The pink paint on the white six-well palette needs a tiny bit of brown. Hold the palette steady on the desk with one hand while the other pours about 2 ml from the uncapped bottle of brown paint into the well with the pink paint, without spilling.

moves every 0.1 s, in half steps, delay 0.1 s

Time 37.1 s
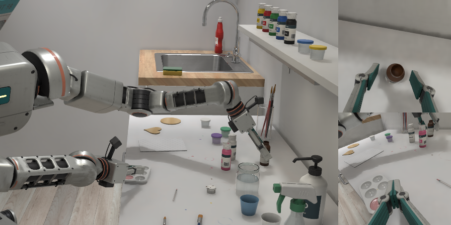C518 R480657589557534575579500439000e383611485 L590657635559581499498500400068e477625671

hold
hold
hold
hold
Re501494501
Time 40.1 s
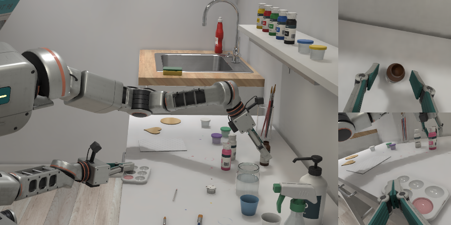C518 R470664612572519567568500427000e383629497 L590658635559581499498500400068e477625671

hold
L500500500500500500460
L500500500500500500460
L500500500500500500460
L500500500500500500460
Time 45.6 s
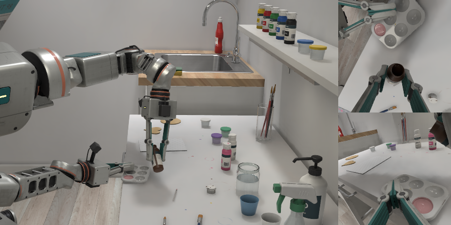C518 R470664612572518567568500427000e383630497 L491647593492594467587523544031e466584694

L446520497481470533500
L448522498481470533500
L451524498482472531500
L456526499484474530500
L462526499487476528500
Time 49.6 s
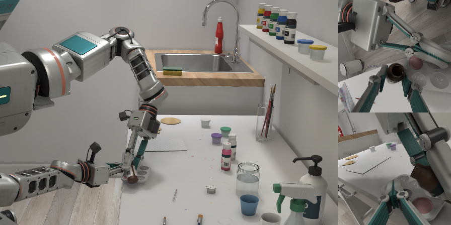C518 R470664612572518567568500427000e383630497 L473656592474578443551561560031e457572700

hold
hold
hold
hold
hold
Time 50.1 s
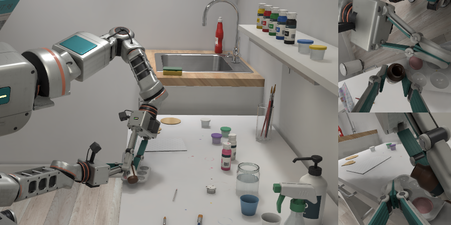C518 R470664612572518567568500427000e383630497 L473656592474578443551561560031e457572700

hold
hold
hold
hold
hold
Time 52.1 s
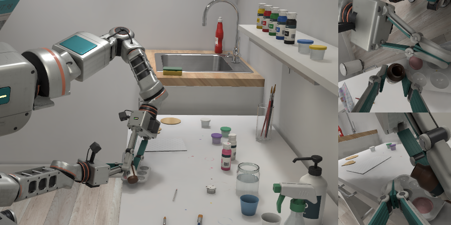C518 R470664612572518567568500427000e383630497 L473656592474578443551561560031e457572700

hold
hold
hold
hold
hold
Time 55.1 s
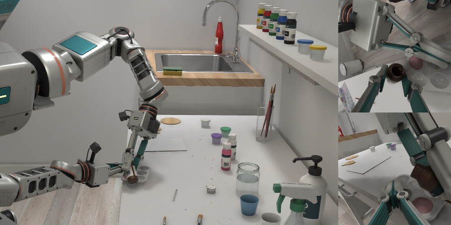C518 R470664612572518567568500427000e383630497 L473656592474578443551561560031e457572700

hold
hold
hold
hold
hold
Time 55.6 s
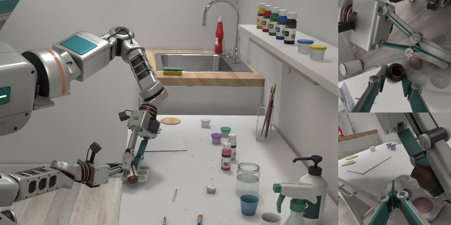C518 R470664612572518567568500427000e383630497 L473656592474578443551561560031e457572700

hold
hold
hold
hold
hold
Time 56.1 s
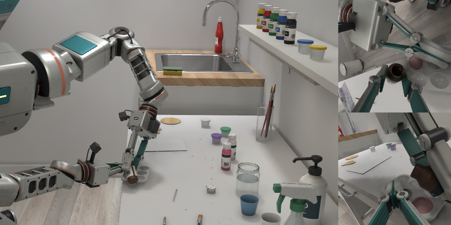C518 R470664612572518567568500427000e383630497 L473656592474578443551561560031e457572700

hold
hold
L501502499496504496500
L501502499493510493500
L500502497491516490500
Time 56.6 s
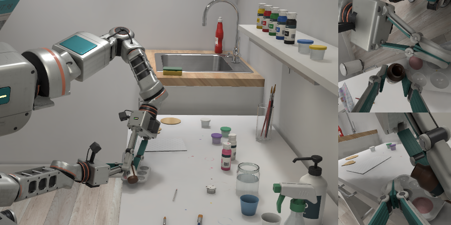C518 R470664612572518567568500427000e383630497 L473656592474577442553561559031e457573700

L500502497489518488500
L500504500488520487500
L500504500488520487500
L500504500489518488500
L500504500491514490500
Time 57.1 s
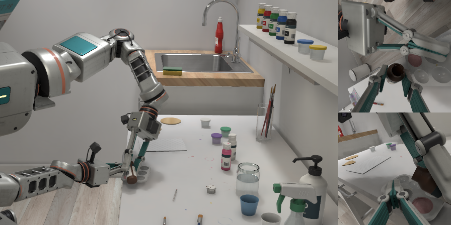C518 R470664612572518567568500427000e383630497 L473657592473575440564560547031e457574701

L500502500493510493500
hold
hold
hold
hold
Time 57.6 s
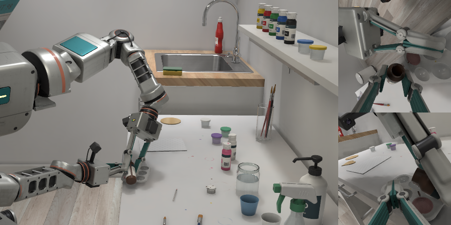C518 R470664612572518567568500427000e383630497 L473657592473574439571559540031e457575701

hold
hold
hold
hold
hold
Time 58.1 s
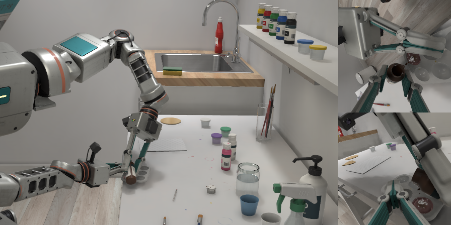C518 R470664612572518567568500427000e383630497 L473657592473574439571559540031e457575701

hold
hold
hold
hold
hold
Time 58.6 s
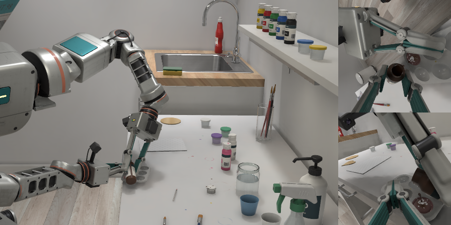C518 R470664612572518567568500427000e383630497 L473657592473574439571559540031e457575701

hold
hold
hold
hold
hold
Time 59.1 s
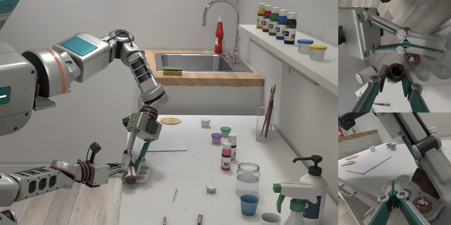C518 R470664612572518567568500427000e383630497 L473657592473574439571559540031e457575701

hold
hold
hold
hold
hold
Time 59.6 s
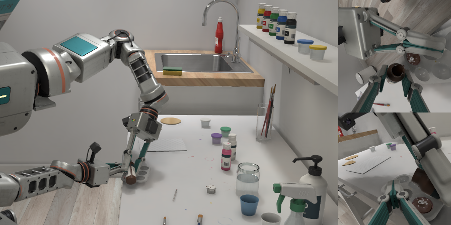C518 R470664612572518567568500427000e383630497 L473657592473574439571559540031e457575701

hold
hold
hold
hold
hold
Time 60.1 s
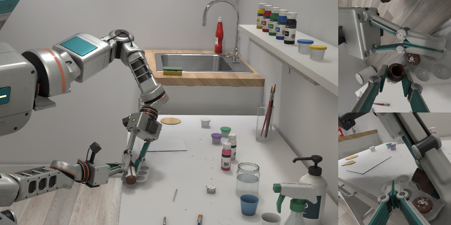C518 R470664612572518567568500427000e383630497 L473657592473574439571559540031e457575701

hold
hold
hold
hold
hold
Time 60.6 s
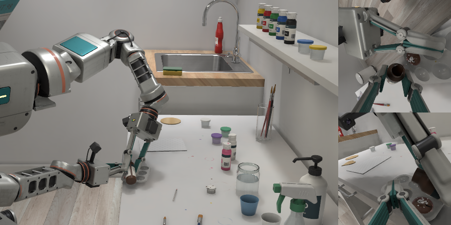C518 R470664612572518567568500427000e383630497 L473657592473574439571559540031e457575701

hold
hold
hold
hold
hold
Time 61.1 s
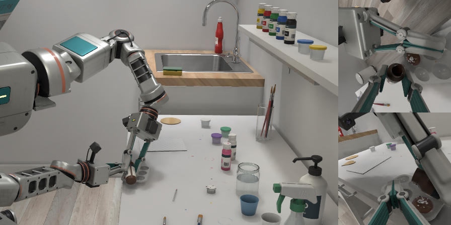C518 R470664612572518567568500427000e383630497 L473657592473574439571559540031e457575701

hold
hold
L500500500501498501500
L501498501505492506500
L504496504511484512500
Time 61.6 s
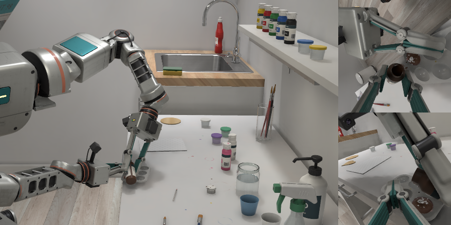C518 R470664612572518567568500427000e383630497 L473657592473574439570559540031e457575701

L504496507515478516500
L504494507514474519500
L504494507513474518500
L504496507512476516500
hold
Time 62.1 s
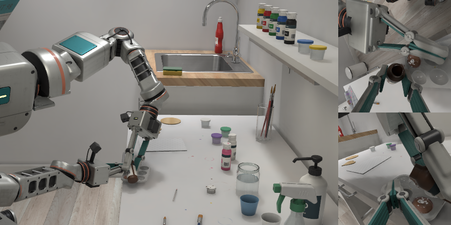C518 R470664612572518567568500427000e383630497 L474656593474577441556562555031e457572700

L501500501504492504500
hold
hold
hold
hold
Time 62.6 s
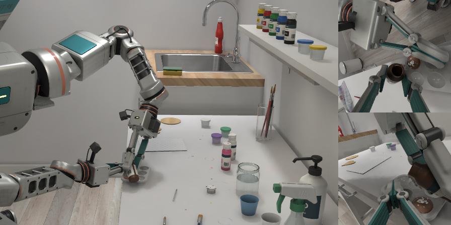C518 R470664612572518567568500427000e383630497 L474656593474578442550562561031e456571700

hold
hold
hold
hold
hold
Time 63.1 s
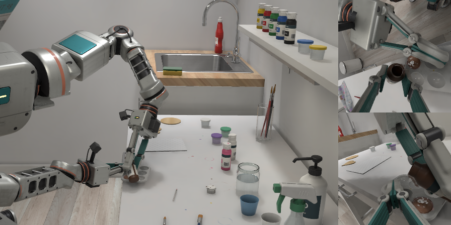C518 R470664612572518567568500427000e383630497 L474656593474578442550562561031e456571700

hold
L503498503507488507500
L504496504512476516500
L508492506516468521500
L511488506517470519500
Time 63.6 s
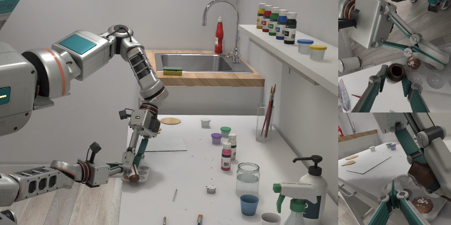C518 R470664612572518567568500427000e383630497 L474655594475579443541562567031e456569700

L520482504517488504500
L530476503515510487500
L540474500514524474500
L545474500515530468500
L550474499515532468500
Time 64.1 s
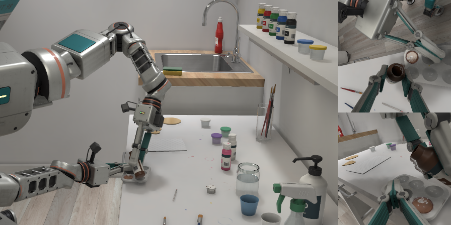C518 R470664612572518567568500427000e383630497 L479651595478585451540553575031e458568698

L554476501518534469500
L557478501518534469500
L557480501519534470500
L558482502517532471500
L559482504517530471500e531518472
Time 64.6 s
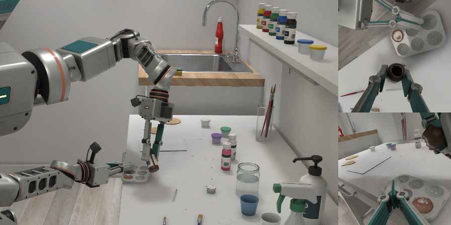C518 R470664612572518567568500427000e383630497 L491646594490594469570529565031e467577692

L561484505517532471500e522470467
L564482503516534470500
R497496497 L564482500517536471500
R493484493 L567484500516536473500
R484472485 L569484503516536473500
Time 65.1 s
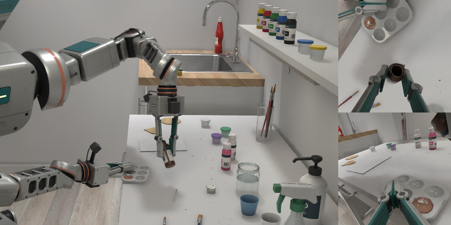C518 R470664612572519567568500427000e383629497 L503643595502598481586508550031e471570686

R475462477 L569484506514538474500
R467460468 L573484507514538474500
R457460460 L575488509514540474500
R452464454 L577488509513540475500
R448466453 L577488512513540475500
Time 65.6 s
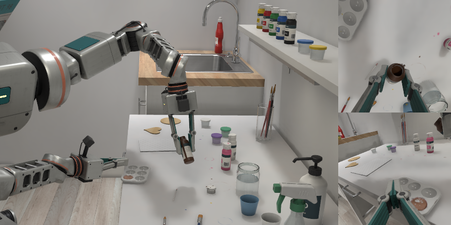C518 R463656605572519567568500427000e382620486 L520639597518598490597484520031e473564679

R450472456 L580488515511540477500
R454476460 L583488515511542477500
R462482466 L582490518510542478500
R469486474 L582490518511542479500
R481492482 L582490521511542479500
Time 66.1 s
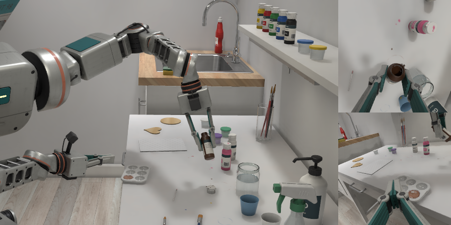C518 R454651596572519567568500427000e377616476 L537637600531595490594468488031e475567679

L585490521511542479500e507528505
L585492524511542479500
L583494528514542480500
R500500500 L580496531517542480500
L579496532518540481500
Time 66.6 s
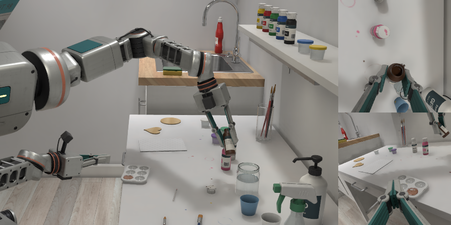C518 R452650595572519567568500427000e376616475 L555635605540591488580459456031e476571679

L579496535521540481500
L576498537521540481500
L571498538524538482500
L567500542525538483500
L562502544528536483500
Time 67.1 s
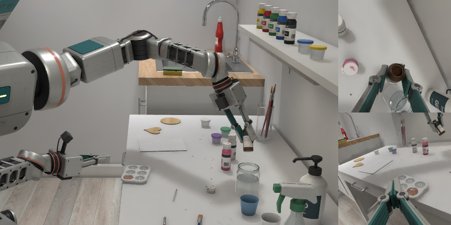C518 R452650595572519567568500427000e376616475 L570635612547587489560458431031e477572677

L558504545529536485500
L554506546531536486500
L549508547531536486500
L544512549530536489500
L538514552530534489500
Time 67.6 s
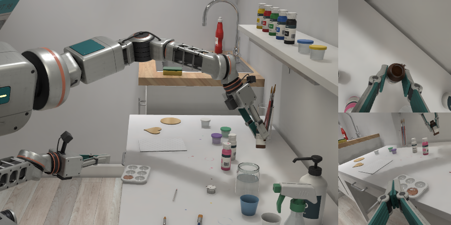C518 R452650595572519567568500427000e376616475 L583636623554584494532473409031e479574675

L532518552532534491500
L527524551530534492500
L519532542529534493500
L512540535527530495500
L504552520520522496500e501522504
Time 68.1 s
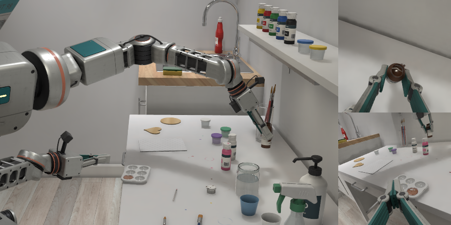C518 R452650595572519567568500427000e376616475 L589641633558582498506493400031e479577677

L502562509511514498500e504522499
L500566503e506518495
L500562500e507518493
L500550500e506510492
L499540501
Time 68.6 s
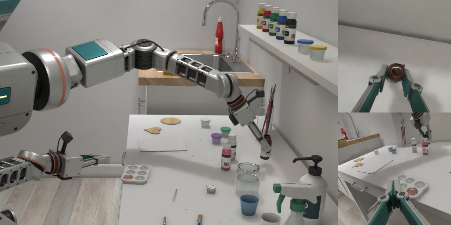C518 R452650595572519567568500427000e376616474 L590653635559581499498500400031e480581676

L500524500
hold
hold
hold
L500502500500500500536
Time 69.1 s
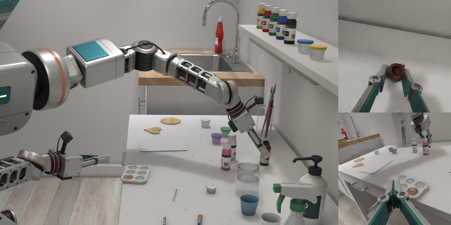C518 R452650595572519567568500427000e376616475 L590658635559581499498500400031e481581675

hold
hold
hold
hold
hold
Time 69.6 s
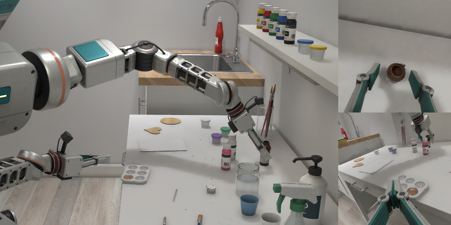C518 R452650595572519567568500427000e376616475 L590658635559581499497500400068e481581675

L497494500
L490484501
L480470502
L472458501
L466446501
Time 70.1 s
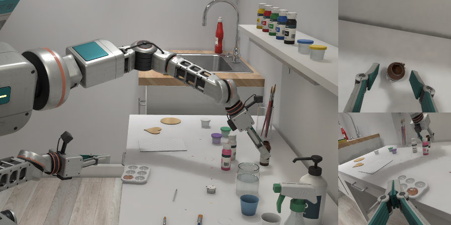C518 R452650595572519567568500427000e376616474 L588655635559581499498500400068e478582679

L463434501
L460426500
L460418500
L460418500
L466420501
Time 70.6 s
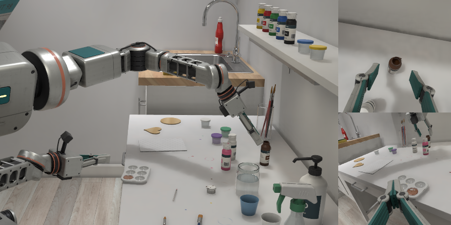C518 R452650595572519567568500427000e376616474 L579640635559581498497500400068e473586688

L472430501
L477440501
L482454500
L490472501
hold
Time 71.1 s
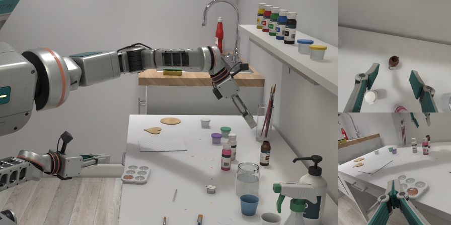C518 R452650595572519567568500427000e376616474 L574627635559581498497500400068e471588690

hold
hold
hold
hold
hold
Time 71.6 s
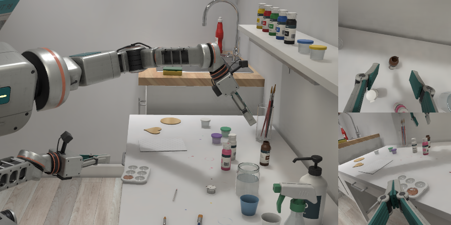C518 R452650595572519567568500427000e376616475 L574625635559581499498500400068e471587689

hold
hold
hold
hold
hold
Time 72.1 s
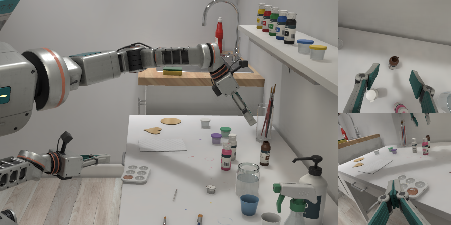C518 R452650595572519567568500427000e376616475 L574625635559581499498500400068e471587689

hold
hold
hold
hold
hold
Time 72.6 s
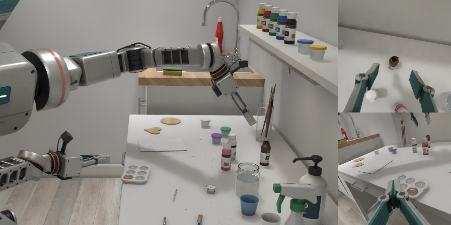C518 R452650595572519567568500427000e376616475 L574625635559581499498500400068e471587689

hold
